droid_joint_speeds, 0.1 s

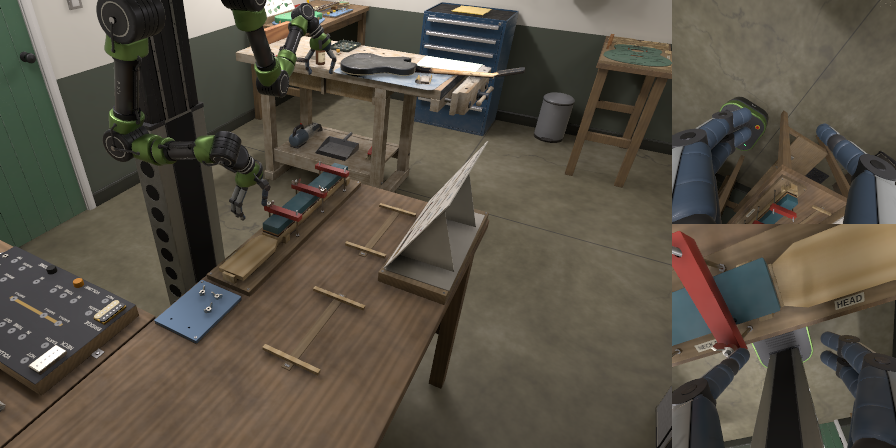R joints -8 -24 127 37 -88 113, 320 -121 982, 0 0 -100, -21 -98 0, 78, tips 0 -47 146, 12 48 147, -12 48 146. L joints 98 19 110 39 -108 131, 79 700 1147, 0 0 -100, 87 50 0, 71, tips 0 45 145, 12 -43 146, -12 -44 146. Torso joints 782. Base. Camera 1129 -1088 1787, -39 72 -57, 88 48 2

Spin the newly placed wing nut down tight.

[-0.08, -0.03, 0.01, -0.02, 0.06, 0.06, 0.37, 0.000, 0.000, 0.000, 0.000, 0.000, 0.000, 0.000, 0.000, 0.000, 0.00, 0.00, 0.00, 0.00, 0.00, 0.00, 0.43, 0.000, 0.000, 0.000, 0.000, 0.000, 0.000, 0.000, 0.000, 0.000, 0.000, 0.000, 0.000, 0.00]
